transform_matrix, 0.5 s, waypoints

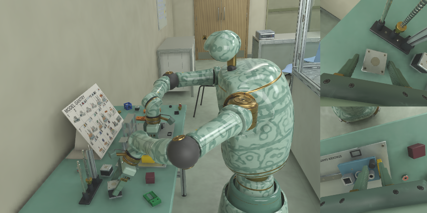R 461 97 85, 0 0 -100, 0 100 0, 27. L 589 326 37, 53 21 -82, 37 -93 0, 72. Base. Camera 234 1140 704, 17 -91 -37, -99 -15 -8
right matrix: -1.000 -0.003 0.003 0.461 -0.003 1.000 0.001 0.097 -0.003 0.001 -1.000 0.085; gripper: 0.027
left matrix: 0.761 0.368 0.534 0.589 0.304 -0.930 0.207 0.326 0.573 0.005 -0.820 0.037; gripper: 0.072
base: 0.000 0.000 0.000

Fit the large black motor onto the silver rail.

right matrix: -1.000 -0.002 0.002 0.461 -0.002 1.000 -0.001 0.097 -0.002 -0.001 -1.000 0.092
left matrix: 0.758 0.366 0.540 0.592 0.302 -0.931 0.206 0.327 0.578 0.007 -0.816 0.032
base: 0.000 0.000 0.001
